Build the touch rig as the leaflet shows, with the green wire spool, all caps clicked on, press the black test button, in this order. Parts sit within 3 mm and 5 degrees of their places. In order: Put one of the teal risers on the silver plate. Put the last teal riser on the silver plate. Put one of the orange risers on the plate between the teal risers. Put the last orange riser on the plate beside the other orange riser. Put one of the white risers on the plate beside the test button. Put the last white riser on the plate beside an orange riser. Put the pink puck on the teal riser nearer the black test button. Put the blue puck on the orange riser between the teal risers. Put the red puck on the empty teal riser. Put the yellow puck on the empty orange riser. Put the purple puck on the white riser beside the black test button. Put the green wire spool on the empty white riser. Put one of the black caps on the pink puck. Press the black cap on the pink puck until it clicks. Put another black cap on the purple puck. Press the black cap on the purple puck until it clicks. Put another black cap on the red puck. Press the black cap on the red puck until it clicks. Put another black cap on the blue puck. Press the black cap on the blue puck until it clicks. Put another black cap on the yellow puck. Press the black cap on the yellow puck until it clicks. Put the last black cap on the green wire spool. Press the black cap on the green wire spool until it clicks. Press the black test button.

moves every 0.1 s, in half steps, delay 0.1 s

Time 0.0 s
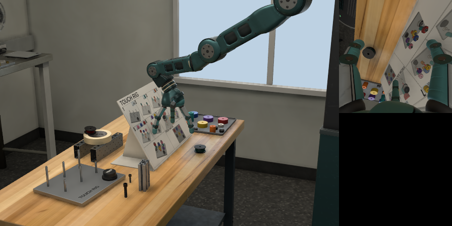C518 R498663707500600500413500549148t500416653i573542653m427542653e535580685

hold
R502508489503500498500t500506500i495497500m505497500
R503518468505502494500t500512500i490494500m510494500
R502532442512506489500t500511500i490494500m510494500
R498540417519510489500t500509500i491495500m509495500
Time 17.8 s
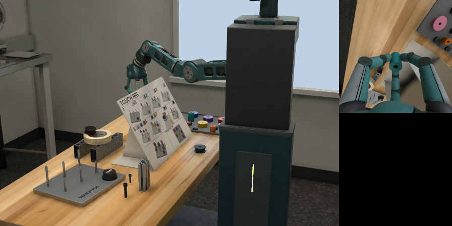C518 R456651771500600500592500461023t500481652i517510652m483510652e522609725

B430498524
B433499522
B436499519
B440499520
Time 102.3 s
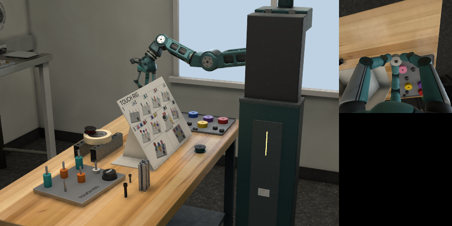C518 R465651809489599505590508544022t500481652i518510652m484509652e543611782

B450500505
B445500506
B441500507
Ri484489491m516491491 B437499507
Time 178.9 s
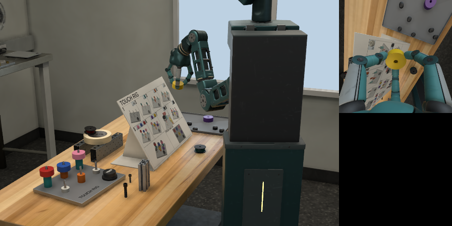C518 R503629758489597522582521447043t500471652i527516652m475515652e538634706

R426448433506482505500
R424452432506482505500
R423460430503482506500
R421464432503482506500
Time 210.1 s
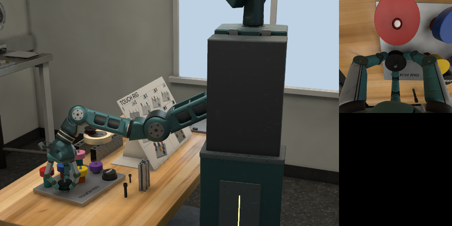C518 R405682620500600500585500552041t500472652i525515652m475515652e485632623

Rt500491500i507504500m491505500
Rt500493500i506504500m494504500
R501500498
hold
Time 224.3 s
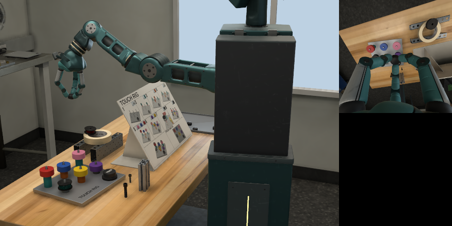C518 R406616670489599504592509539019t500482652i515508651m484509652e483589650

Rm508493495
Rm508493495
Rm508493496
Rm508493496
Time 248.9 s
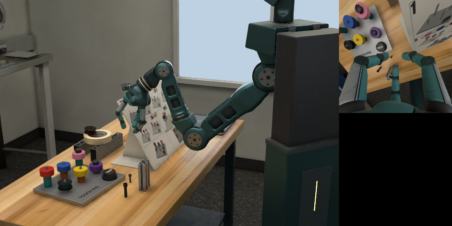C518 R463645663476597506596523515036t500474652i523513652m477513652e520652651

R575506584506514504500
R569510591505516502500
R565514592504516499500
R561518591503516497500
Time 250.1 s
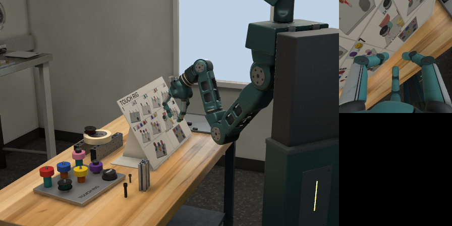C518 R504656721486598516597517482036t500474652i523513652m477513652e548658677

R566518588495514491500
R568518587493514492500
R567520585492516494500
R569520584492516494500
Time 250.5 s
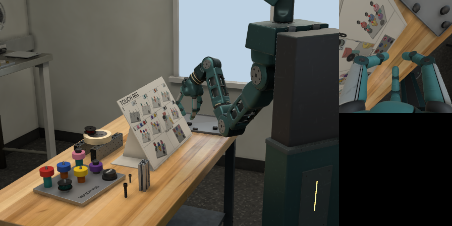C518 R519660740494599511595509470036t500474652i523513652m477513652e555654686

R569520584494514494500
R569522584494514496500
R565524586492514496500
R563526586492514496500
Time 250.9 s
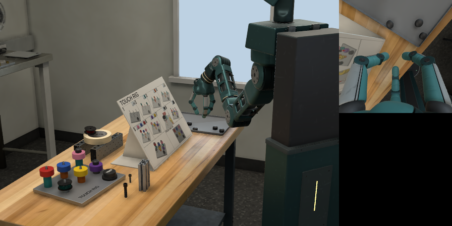C518 R534665758498600505591504459036t500474652i523513652m477513652e562648695

R559530586495514498500
R553534581497512499500
R538532563500508500500
R522528541502506499500
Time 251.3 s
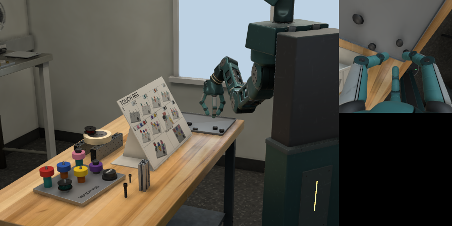C518 R546672776500600499587500451036t500474652i523513652m477513652e569637705

R509516520
hold
hold
R500500500
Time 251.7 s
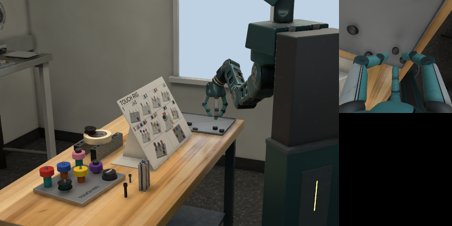C518 R548675780500600500586500449036t500474652i523513652m477513652e570633707

hold
R500504500
R500522500
R500542500
R500550500
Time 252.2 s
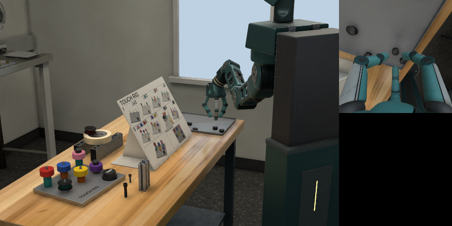C518 R549675780500600501586500449036t500474652i523513652m477513652e570634707

R500550500
R499540498
R500526500t500502500i498499500m502499500
R500514500t500507500i493496500m507496500
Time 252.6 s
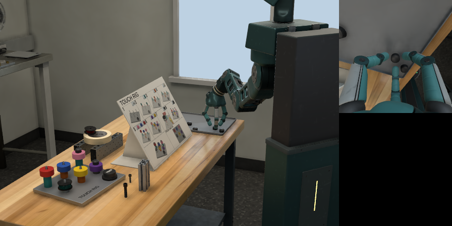C518 R549687780500600500586500449036t500474652i523513652m477513652e571636706

R500506500t500511500i490494500m510494500
Rt500511501i489494500m510494500
Rt500501500i497498499m503499499
Rt500503497i493496495m507496495
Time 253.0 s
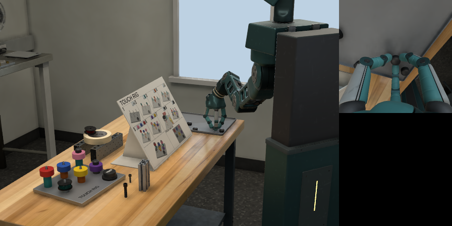C518 R549689780500600500586500449020t500482653i516509654m483510653e571636705

Rt500508494i488493492m512493492
Rt500510494i487493492m513492492
Rt500509496i488493494
hold
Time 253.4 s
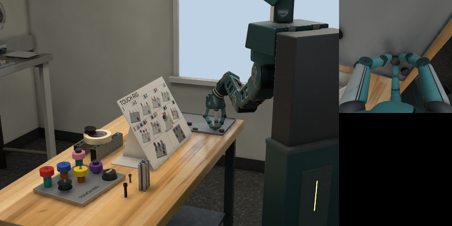C518 R548689780500600500586500449019t500482651i515509652m484509652e571636705

Rm512493494
hold
R500496500
R498478501
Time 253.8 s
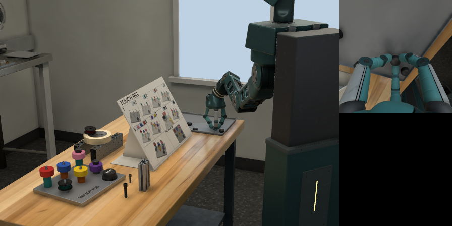C518 R549689780500600500586500449019t500482651i515509652m484509652e571636705

R496456499
R482432496500498500500
R463414491500494500500
R450408490500494500500
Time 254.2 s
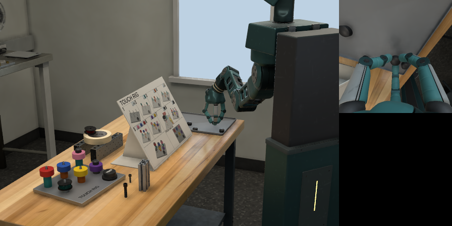C518 R547680780500600501586500450019t500482651i515509652m484509652e570635706

R443410488498494501500
R442410486497494499500
R440410486499494498500
R440412486500494500500
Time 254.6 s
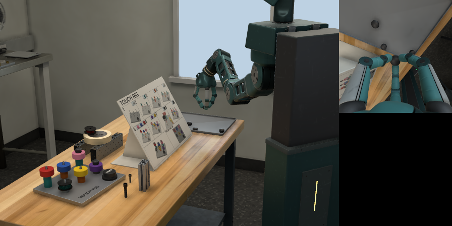C518 R535660777500600500589500454019t500482651i515509652m484509652e563628709

R442412486498496501500
R444410485498496501500
R444410485498496501500
R442410484498496501500t500509496i489493494m512492494
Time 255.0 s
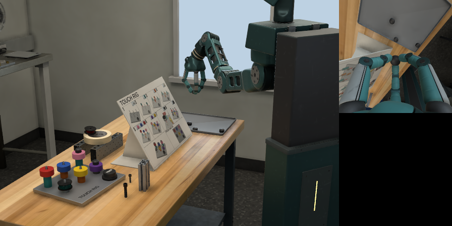C518 R523641774500600500590500457019t500482651i515509652m484509652e555616712

R442410484500496500500i489493494m511492494
R444412483502494499500i489493494m511492494
R448418484i489493494m511492494
R459434486501496502500i489493494m511492494
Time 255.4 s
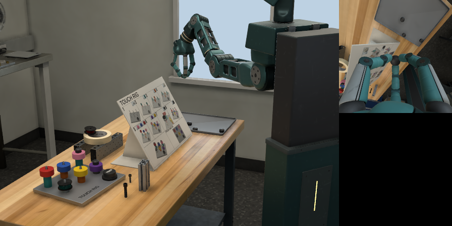C518 R510621771500600500592499460019t500482651i515509652m484509652e547599712

R473456490i489493494m511491494
R486478496i489493494m511491494
Ri489493494m511491494
Ri489493494m511491494
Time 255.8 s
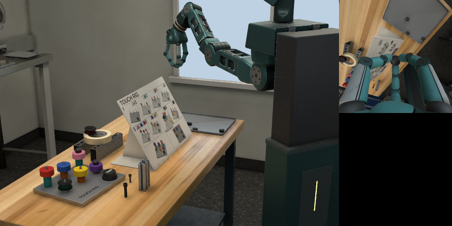C518 R504611768500600500593500462019t500482651i515509652m484509652e543589711

Ri489493494m511491494
Ri489493494m511491494
Ri489493494m511491494
Ri489493494m511491494 B501500502
Ri489493494m511491494 B502500509
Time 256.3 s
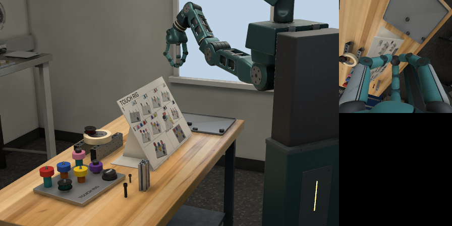C518 R504611768500600500592500462019t500482651i515509652m484509652e543589711

R500500500i489493494m511491494 B504500520
R497500499i489493494m511491494 B506500532
R495500497i489492494m511491494 B508500543
R495500497499498498500i489492494m511491494 B509500553
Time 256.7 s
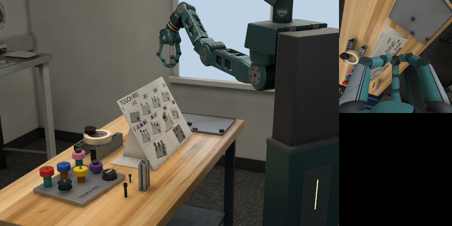C518 R494611765499600500595501468019t500482651i515509652m484509652e538589710

Ri489492494m511491494 B511501561
R498500498i489492494m511491494 B512501568
Ri489492494m511491494 B514501575
Ri489492494m511491494 B515501581
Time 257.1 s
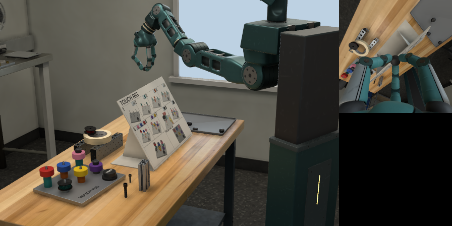C518 R466611750500600500599500485019t500482651i515509652m484509652e521588705

Ri489492494m511490494 B516501585
R498500498i489492494m511490494 B516501587
Ri489492494m511490494 B516502589
Ri489492494m510490494 B516502588
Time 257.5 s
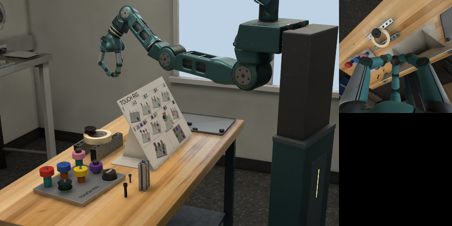C518 R435611724500600500600500509019t500482651i515509652m484509652e499588692

Ri490492494m510490494 B515502584
Ri490492494m510490494 B515502580
Ri490492494m510490494 B514501575
Ri490492494m510490494 B513501567
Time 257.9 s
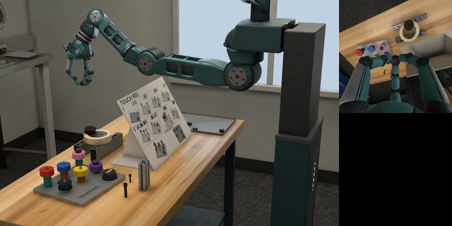C518 R410611690500600500595500532019t500482651i515509652m484509652e479588674

Ri490492494m510490494 B511501560
R501498503i490492494m510490493 B510501552
Ri490492494m510490493 B508501542
R502498504i490492494m510490493 B506501531
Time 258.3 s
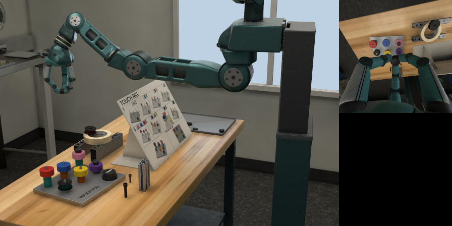C518 R398611664500600500588499547019t500482651i515509652m485509652e468588659

Ri490492494m510490494 B504501520
Rt500510495i490492494m510490494 B502501508
R502500504i490492494m510490494
Ri490492494m510490494
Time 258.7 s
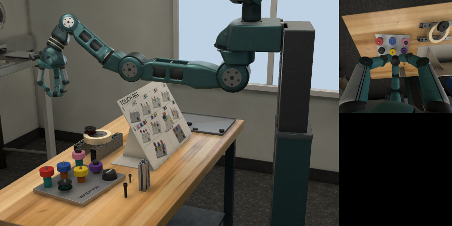C518 R395611655500600500586500552019t500482651i515509652m485509652e465588652

Ri490492494m510490494
Ri490492494m510490494
Ri490492494m510490494
Ri490492494m510490494
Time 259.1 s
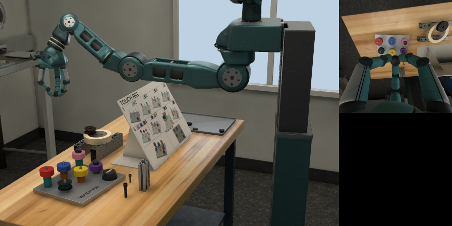C518 R395611656500600500586500551018t500482651i515509652m485509652e465588653

Ri490492494m510490494
Ri490492494m510490494
Ri490492494m510490494
Ri490492494m510490494 B500500500
R497516491i490492494m510490494
R493536481500498500500i490492494m510490494
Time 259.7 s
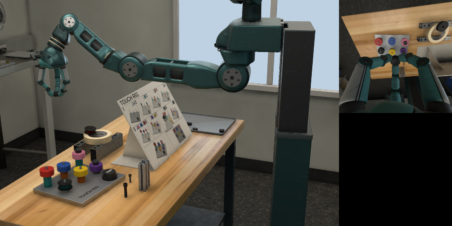C518 R395611656500600500586500551018t500482651i515509652m485509652e465588653

R489564466i490492494m510490494
R484584453i490492494m510490494
R484596446i490492494m510490494
R484598446501500503500i490492494m510490494
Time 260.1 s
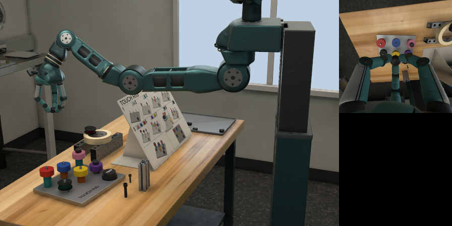C518 R393626648500600500585500552019t500482651i515509652m485509652e464599649

R484598448i490492494m510490494
R486598449i490492494m510490494
R487598448i491492494m510490494
R488596451500500500500i491492494m510490494
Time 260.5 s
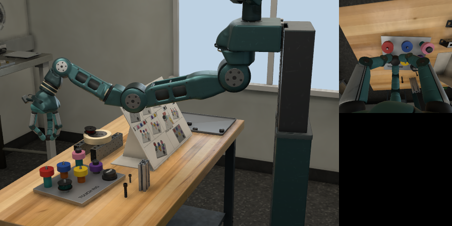C518 R389648637500600500585500552019t500482651i515509652m485509652e466613641

R490580464i491492494m510490494
R495558482500500500500i491492495m510490494
R499532494i491492495m510490494
Ri491492495m509489494
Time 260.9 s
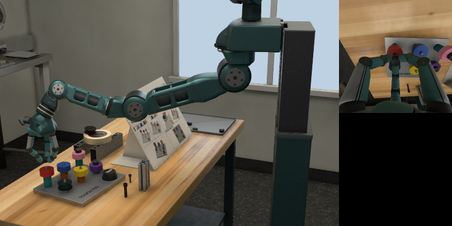C518 R388663630500600501585499552019t500482651i515509651m485509652e467618637

R500502500i491492495m509489494
Rt500510495i491492495m509489494
Ri491492495m509489494
R500504500i491492495m509489494
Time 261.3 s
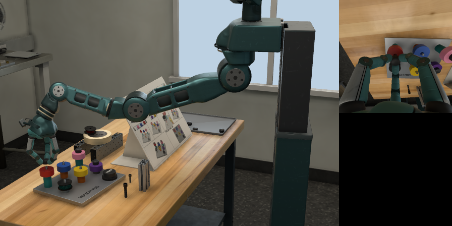C518 R388664630500600500585500552019t500482651i515509652m485509652e467619637

R498508499i491492495m509489494
R499514497i491492495m509489494
R499516497t500509496i492493496m508491495
R500518500t500504498i497497498m503496498
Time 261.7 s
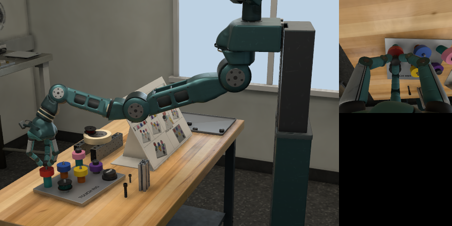C518 R387666630500600500585500552019t500482651i515509652m485509652e467619637

R500514500t500499500i501500500m499500500
R500508500t500499500
Rt500498500i501501500m499501500
R500492500i501501500m499501500
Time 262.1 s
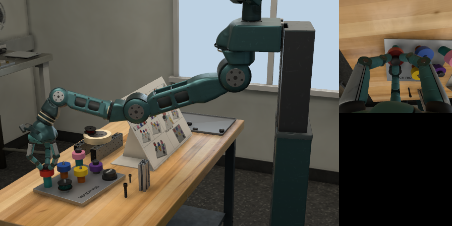C518 R387669630500600500585500552022t500481651i517510652m483510652e468620636

R500486500t500498501i499500500m501500500
R500482500t500503500i494497498m506497498
R502482501t500508497i489494495m511494495
R502484501t500502501i499499501m501499501
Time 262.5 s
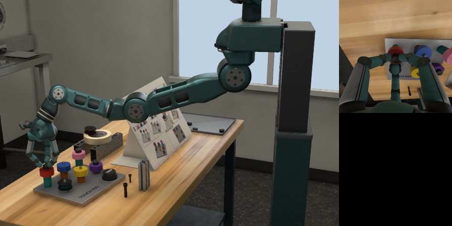C518 R388666630500600500585500552018t500481652i514508651m486508651e468620636

Rt500502501i500500502m500500502
R500498500i501501503m499501503
Rt500504501i497499501m502499501
R501502498t500504500m503498500
